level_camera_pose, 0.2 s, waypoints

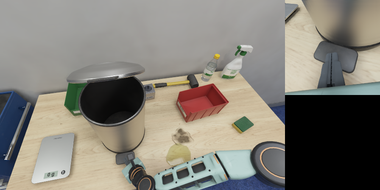R -90 722 160, -51 61 61, 77 0 64, 0. Camera 749, 0 80 60, 100 0 0
R477681290449561561577500564000

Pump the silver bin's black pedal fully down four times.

R477686290450562560576500564000
